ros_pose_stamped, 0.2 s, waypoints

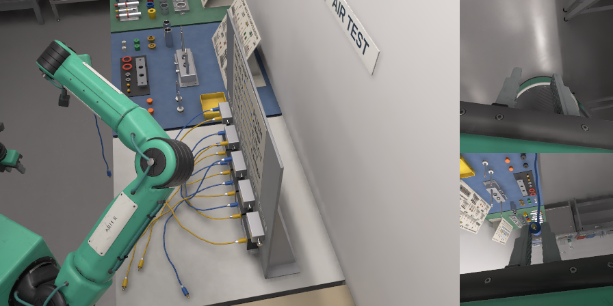R 563 76 576, 55 44 -71, -63 78 -1, 14. L 394 348 162, 25 9 -96, 34 -94 1, 40. Base. Camera -95 -759 1355, 58 31 -76, 47 -88 0
right_pose: {position: {x: 0.5628, y: 0.0764, z: 0.5765}, orientation: {x: -0.311, y: 0.870, z: 0.122, w: 0.363}}
right_gripper: {position: 0.0137}
left_pose: {position: {x: 0.3943, y: 0.3479, z: 0.1623}, orientation: {x: -0.976, y: -0.172, z: -0.132, w: 0.020}}
left_gripper: {position: 0.0397}
base: {forward: 0.0000, left: 0.0000, turn_left: 0.000}

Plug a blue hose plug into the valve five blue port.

right_pose: {position: {x: 0.5952, y: 0.0790, z: 0.6017}, orientation: {x: -0.299, y: 0.863, z: 0.127, w: 0.386}}
right_gripper: {position: 0.0004}
left_pose: {position: {x: 0.3945, y: 0.3475, z: 0.1623}, orientation: {x: -0.976, y: -0.172, z: -0.132, w: 0.020}}
base: {forward: 0.0001, left: -0.0001, turn_left: 0.000}
